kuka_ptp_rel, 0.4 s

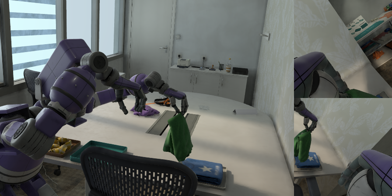R joints 135 34 -50 96 94 -88 16, 501 -45 473, 13 16 -98, 61 77 21, 27, tips 15 26 124, 21 68 125, 4 67 125, -13 69 122. L joints 114 84 -55 108 68 -66 32, 553 424 341, 34 5 -94, -93 -12 -34, 0, tips 16 -36 125, 20 -50 126, 8 -49 126, -13 -47 122. Torso joints 332. Base. Camera 946 -945 782, -38 89 -26, 91 41 6

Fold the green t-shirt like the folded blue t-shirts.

R: GRIP(26.8)
